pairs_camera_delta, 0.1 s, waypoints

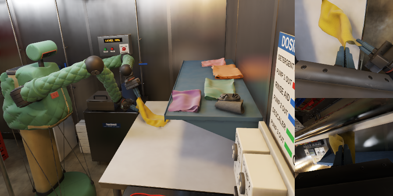R -73 88 1804, 79 39 -47, 60 -32 74, 3. L -64 -16 1760, 43 89 13, -78 30 54, 3. Base. Camera 1646, -8 -94 -34

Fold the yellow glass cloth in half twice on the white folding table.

R: position x=-2 y=+1 z=-4 rotation rx=-1.3 ry=-2.2 rz=+0.0 grip=-3 | L: position x=+0 y=+0 z=+0 rotation rx=-0.1 ry=+0.2 rz=-0.2 grip=+3 | base forward=+0 left=+0 turn_left=+0.0
